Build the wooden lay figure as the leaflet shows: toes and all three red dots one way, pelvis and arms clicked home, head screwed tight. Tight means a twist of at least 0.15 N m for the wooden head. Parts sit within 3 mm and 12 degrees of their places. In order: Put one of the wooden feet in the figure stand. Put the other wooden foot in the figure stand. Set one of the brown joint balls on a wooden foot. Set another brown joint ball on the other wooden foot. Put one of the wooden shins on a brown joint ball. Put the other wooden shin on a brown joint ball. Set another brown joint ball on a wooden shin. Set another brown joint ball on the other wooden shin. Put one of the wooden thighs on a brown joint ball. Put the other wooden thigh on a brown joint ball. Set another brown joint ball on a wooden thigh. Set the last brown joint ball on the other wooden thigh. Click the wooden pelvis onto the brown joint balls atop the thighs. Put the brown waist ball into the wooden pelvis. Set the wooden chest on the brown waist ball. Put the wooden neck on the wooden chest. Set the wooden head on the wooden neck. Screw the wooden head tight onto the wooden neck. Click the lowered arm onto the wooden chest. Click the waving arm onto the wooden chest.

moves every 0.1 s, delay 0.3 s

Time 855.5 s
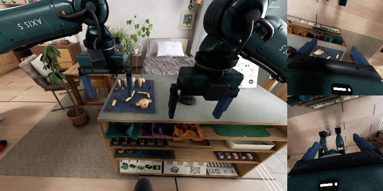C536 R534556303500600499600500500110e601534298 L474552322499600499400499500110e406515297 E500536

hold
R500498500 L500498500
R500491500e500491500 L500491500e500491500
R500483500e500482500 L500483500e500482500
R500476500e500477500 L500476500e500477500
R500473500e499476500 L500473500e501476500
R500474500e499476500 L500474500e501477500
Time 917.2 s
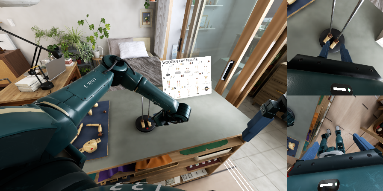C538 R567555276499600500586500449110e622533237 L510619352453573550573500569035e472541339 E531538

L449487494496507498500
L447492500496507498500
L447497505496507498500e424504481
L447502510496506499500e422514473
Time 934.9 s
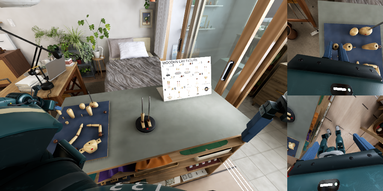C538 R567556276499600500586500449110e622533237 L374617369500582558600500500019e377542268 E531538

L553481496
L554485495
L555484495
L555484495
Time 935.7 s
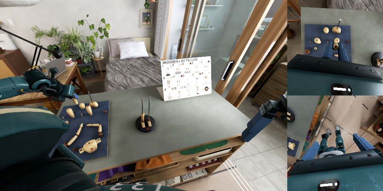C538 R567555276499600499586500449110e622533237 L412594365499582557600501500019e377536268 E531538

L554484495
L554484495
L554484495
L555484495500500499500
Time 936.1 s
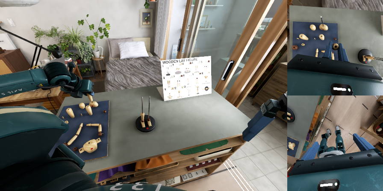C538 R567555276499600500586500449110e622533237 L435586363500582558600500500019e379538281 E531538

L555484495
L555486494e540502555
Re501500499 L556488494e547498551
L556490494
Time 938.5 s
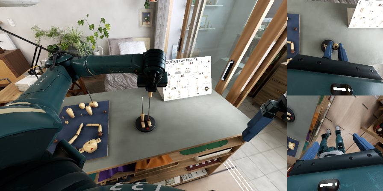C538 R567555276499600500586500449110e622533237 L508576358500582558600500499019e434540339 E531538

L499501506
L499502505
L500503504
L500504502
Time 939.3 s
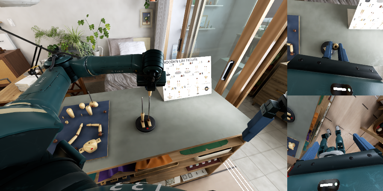C538 R567555276499600500586500449110e622533237 L508577362501582558600500499019e433541338 E531538

L500505500
L500503500
hold
hold
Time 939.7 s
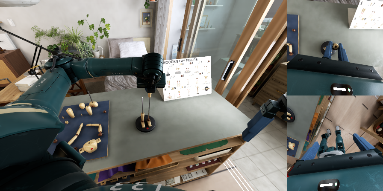C538 R567555276499600500586500449110e622533237 L508580362500582558600500499019e433542338 E531538

hold
L500511500
L500524500
L500536500
L500542500
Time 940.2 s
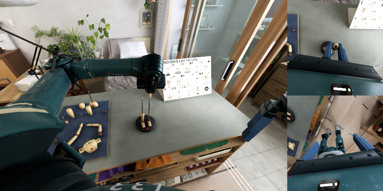C538 R567555276499600500586500449110e622533237 L508580362501582558600500499019e433543338 E531538

L500546500500500501500e502516499
L500546500e503514499
L500545500
L500543500
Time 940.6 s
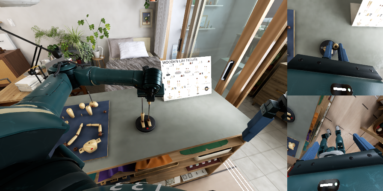C538 R567555276499600500586500449110e622533237 L508594362500582558600500499019e433549338 E531538

L500535500
L500523499
L500512499
L500504500500500500515
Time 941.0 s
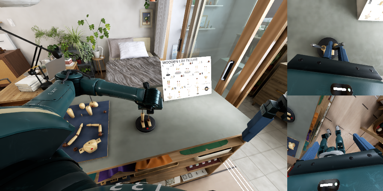C538 R567555276499600500586500449110e622533237 L508613362499582558600501500019e434556337 E531538

L500500500500500500508
hold
hold
hold
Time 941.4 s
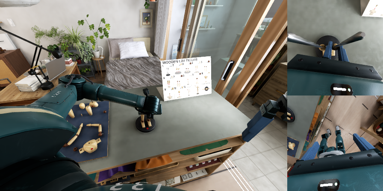C538 R567555276499600500586500449110e622533237 L508620362500582558600501500024e435559337 E531538

hold
L500491494
L499481487500500500508
L495472479
L488471475
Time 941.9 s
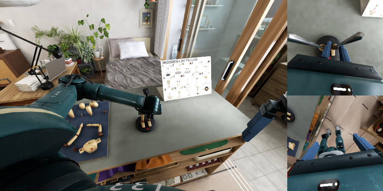C538 R567555276499600500586500449110e622533237 L508619362500582558600501500027e435559337 E531538

L472483479
L456500486
L448512494
L447515499
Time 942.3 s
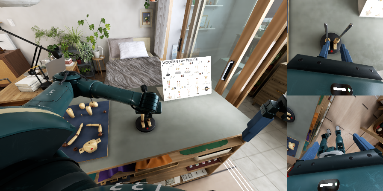C538 R567555276499600500586500449110e622533237 L504608353500581558600500499035e432556337 E531538

L447516504
L447515508
L447515512
L449514516
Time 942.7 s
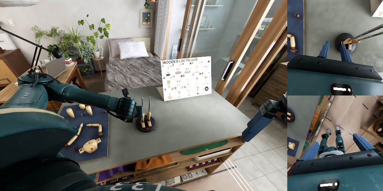C538 R567555276499600500586500449110e622533237 L483613351500582558600500499035e412553328 E531538

L451513521
L452513525
L454513528
L457512531
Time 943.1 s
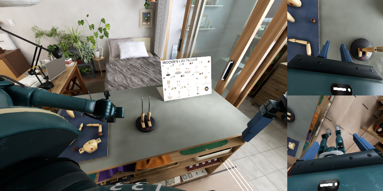C538 R567555276499600500586500449110e622533237 L461619356500582558600500500035e394546312 E531538

L463513532
L470515531
L482516524
L492515516
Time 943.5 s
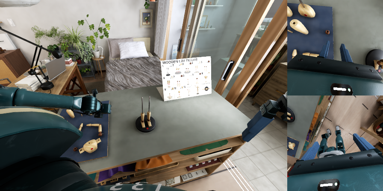C538 R567555276499600500586500449110e622533237 L442625369500582557600500500035e387541303 E531538

L498509508
hold
hold
hold
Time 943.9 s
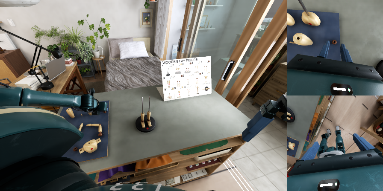C538 R567555276499600500586500449110e622533237 L435631378500582557600500500035e389542305 E531538

L500505503
L500510506
L500513507
L500512508
L500511507
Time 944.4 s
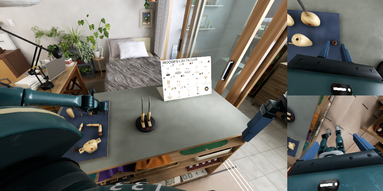C538 R567555276499600500586500449110e622533237 L435632379500582558600500500035e389543306 E531538

L500509506
L500505504
L500502502
hold
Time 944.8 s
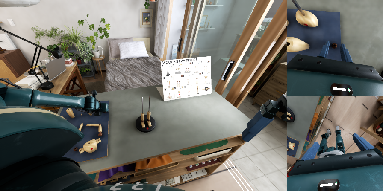C538 R567555276499600500586500449110e622533237 L435637382500582558600500500035e392546309 E531538

hold
L500500500500500500479
hold
hold
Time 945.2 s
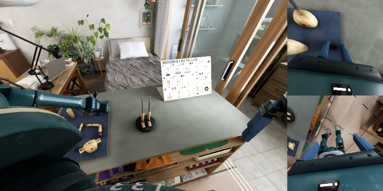C538 R567555276499600500586500449110e622533237 L435639383500582558600500500035e392547310 E531538

hold
hold
hold
L500499500500500500494
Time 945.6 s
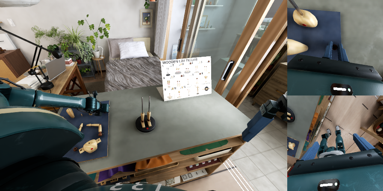C538 R567555276499600500586500449110e622533237 L435639383500582558600500500018e392547310 E531538

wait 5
L500490500
L502479499
L510469496
L518465492
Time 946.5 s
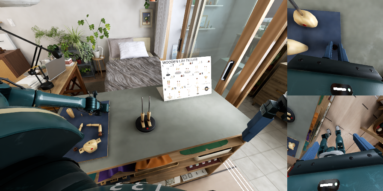C538 R567555276499600500586500449110e622533237 L435638383500582558600500500018e392547310 E531538

L526462489
L530461487
L533461487
L534462486
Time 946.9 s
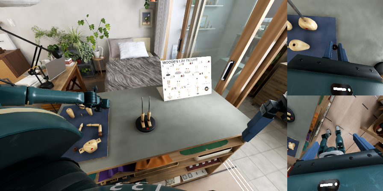C538 R567555276499600500586500449110e622533237 L439627381500582558600500500018e390543307 E531538

L536465485
L537466485
L538467485
L539469484
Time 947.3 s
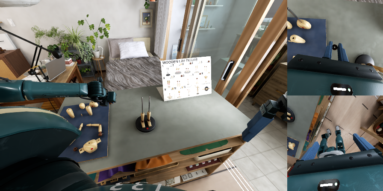C538 R567555276499600499586500449110e622533237 L452610375500582558600500500018e390543308 E531538

L540472483
L541473482e530503529
L543475482e536500531
L544477482
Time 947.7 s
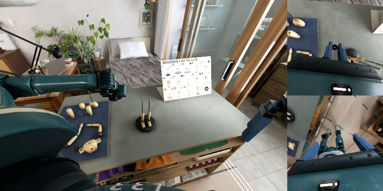C538 R567555276499600500586500449110e622533237 L468596368500582557600500500018e397545315 E531538

L541481483
L536485484
L527494488500500499500
L516504493
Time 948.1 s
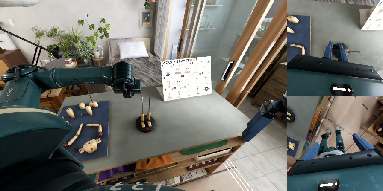C538 R567555276499600500586500449110e622533237 L486585361500582558600501499018e411546328 E531538

L507506498
hold
L500500500
hold
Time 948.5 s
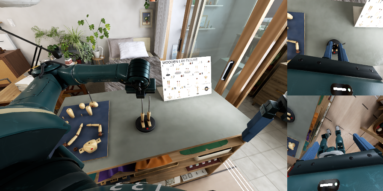C538 R567555276499600500586500449110e622533237 L498582356500582558600500500018e424547335 E531538

hold
L500501503
L500502505
L500502505
L500502505
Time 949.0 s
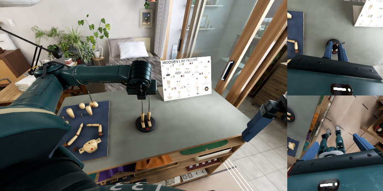C538 R567555276499600500586500449110e622533237 L498583356500582558600500499018e425547335 E531538

L500502505
L500502506
L500503505
L500504504
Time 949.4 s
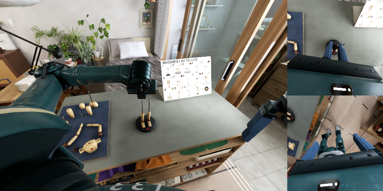C538 R567555276499600500586500449110e622533237 L498584358500582558600500499018e424548335 E531538

L500504502
L500505501
L500506500
L500506500
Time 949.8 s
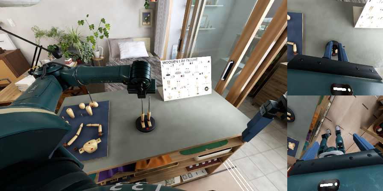C538 R567555276499600500586500449110e622533237 L498585360500582558600500499018e424548335 E531538

L500505500
L500505500
hold
hold
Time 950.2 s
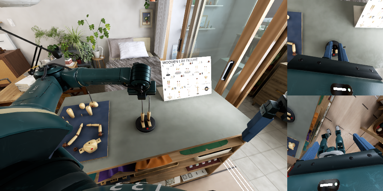C538 R567555276499600500586500449110e622533237 L498587360500582558600500499018e424549334 E531538

hold
L500510500
L500522500
L501533500
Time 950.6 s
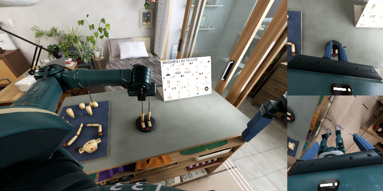C538 R567555276499600500586500449110e622533237 L498588360500582558600500499018e424550334 E531538

L501539500e501510499
L500540500e501512498
L500538500e502512498
L500531500e503511498
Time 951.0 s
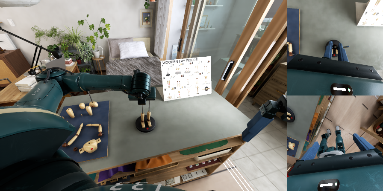C538 R567555276499600500586500449110e622533237 L498596360500582558600500500018e424553334 E531538

L500521500e501509498
L500510500
L500504500500500500515
L500500500500500500508
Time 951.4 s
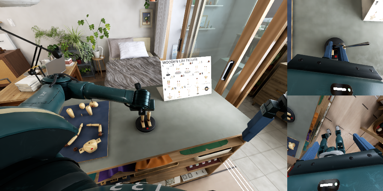C538 R567555276499600500586500449110e622533237 L499612360500582558600500500018e424557333 E531538

hold
hold
L500500500
hold
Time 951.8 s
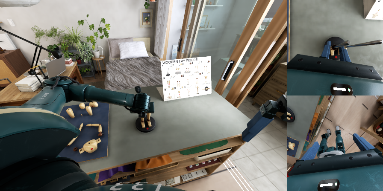C538 R567555276499600500586500449110e622533237 L498615360500582558600500500031e424559333 E531538

hold
L502491494499499500500
L503479486
L503467478499500499500
L499463473498501500509
L484471475495504505500
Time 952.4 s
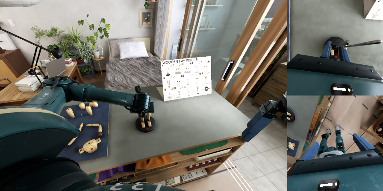C538 R567555276499600499586500449110e622533237 L499614359500582557600500500026e425559333 E531538

L468485482490508510500
L456505495486511511500
L451522505484512509500
L449529508484512506500
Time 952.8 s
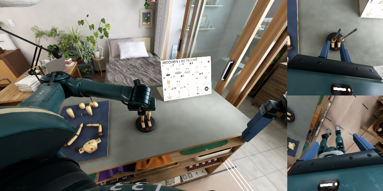C538 R567555276499600500586500449110e622533237 L499601350501583556600500499032e423554334 E531538

L448528505486512503500
L448526501489511500500
L448525497491510498500
L448523493494509496500
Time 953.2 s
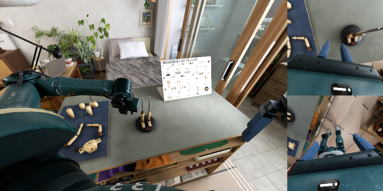C538 R567555276499600500586500449110e622533237 L478606349496593535597512479035e405549323 E531538

L449521489496508495500
L450519484499506495500e477479454
L450518480501506495500
L453515475503505495500
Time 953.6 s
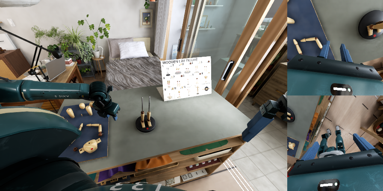C538 R567555276499600500586500449110e622533237 L456617348503597522593505464035e389541305 E531538

L455512470504505496500
L459509464506504497500
L462505459507504497500e498472452
L469502458507503497500
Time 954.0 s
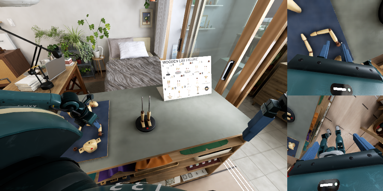C538 R567555276499600500586500449110e622533237 L435624340513597522590498456035e381530286 E531538

L475501461507502497500
L486507474506502498500
L495512488504501499500
L499510497
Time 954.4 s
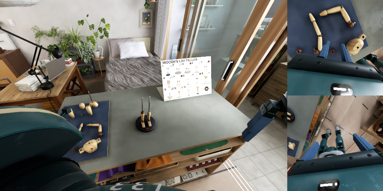C538 R567555276499600500586500449110e622533237 L419627323519593531587499451035e380519266 E531538

L499504499500500500500
L500501500
hold
L500501501
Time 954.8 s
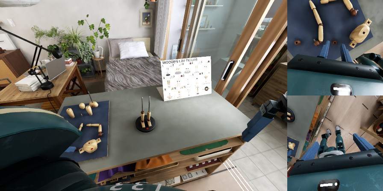C538 R567555276499600499586500449110e622533237 L415631316521591537586500450035e379521257 E531538

L502505502
L503510503
L504513504
L503514505
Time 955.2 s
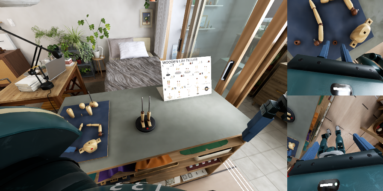C538 R567555276499600500586500449110e622533237 L415631316521591536586500450035e379521257 E531538

L503513505
L503510504
L502506502
hold
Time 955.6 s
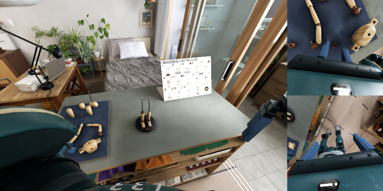C538 R567555276499600500586500449110e622533237 L416637318521591536586500450035e378528258 E531538

L500500500
L500500500500500500479
hold
hold
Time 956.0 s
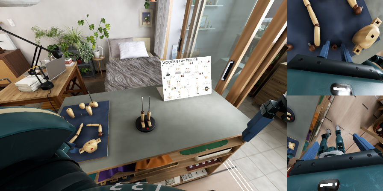C538 R567555276499600500586500449110e622533237 L417639319521591536586500450035e377532258 E531538

hold
hold
hold
L500499500500500500495
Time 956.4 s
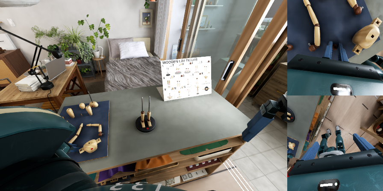C538 R567555276499600500586500449110e622533237 L417639319521591536586500450018e377532258 E531538

hold
L500500500
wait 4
L500489501
L501479504500499500500
L507478518499497501500
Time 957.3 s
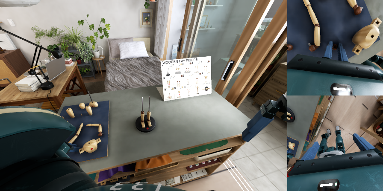C538 R567555276499600500586500449110e622533237 L417639319521591536586500450018e377532258 E531538

L514483534497496503500
L521484543496495503500
L524483545497494504500
L527479543498494504500
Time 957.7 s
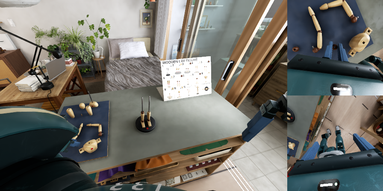C538 R567555276499600500586500449110e622533237 L419631324519591536588501452018e378528260 E531538

L528475540499494503500
L530472536499493503500
L532471533499493503500
L534469529500492503500
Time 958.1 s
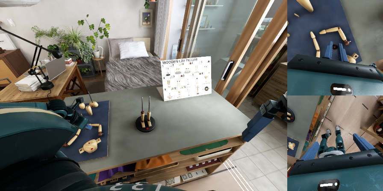C538 R567555276499600500586500449110e622533237 L429623342511594532591503459018e378533275 E531538

L535468526500492503500
L537467523501491503500
L539467520502491502500
L542468516502490501500
